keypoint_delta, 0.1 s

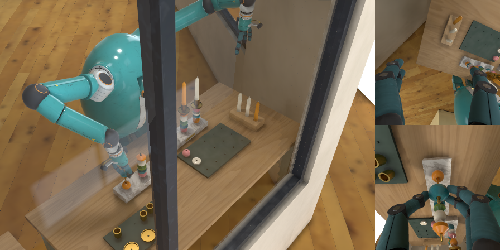R -251 1296 1151, 14 98 15, -73 0 68, 31, tips 0 -23 146, 12 26 147, -12 22 147. L 277 1038 1753, 0 100 0, -44 0 -90, 126, tips 0 75 145, 12 -74 147, -12 -74 147. Base. Camera 1432, 1 67 75, 100 -1 0

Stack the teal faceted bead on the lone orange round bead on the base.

R500505499490500510511500490t500509497i500491498m500493498 L500500500 B500500500
